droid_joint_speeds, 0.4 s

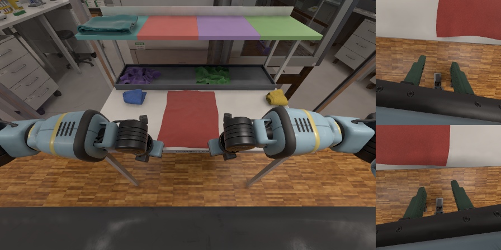R joints 98 38 -94 126 56 -86 79, 417 -125 869, 28 1 -96, 18 -98 5, 48. L joints 97 40 -94 127 55 -86 80, 412 137 867, 28 0 -96, -16 -99 -5, 48. Torso joints 439. Base. Head 0 52. Camera 171 0 1344, 62 0 -78, 0 -100 0

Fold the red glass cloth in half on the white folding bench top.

[0.06, 0.01, -0.09, -0.07, -0.08, 0.12, -0.55, 0.53, 0.07, -0.01, -0.09, -0.08, -0.07, 0.12, -0.56, 0.54, 0.000, 0.000, 0.000, 0.000, 0.00, 0.00]
